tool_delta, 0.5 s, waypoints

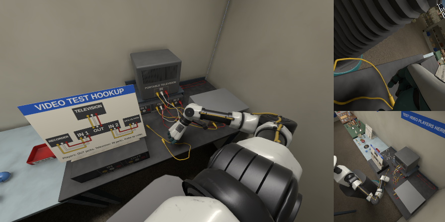R 52 614 343, -22 96 15, -58 0 -82, 30, tips 15 15 124, 16 78 125, 6 43 74, -10 40 66, -22 39 60. Base. Head -38 45. Camera 669, 1 73 69, 100 -1 0

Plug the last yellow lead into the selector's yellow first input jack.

R467497472502491504499t500500500i500501500m500500500r500500500l500500499 B500500500
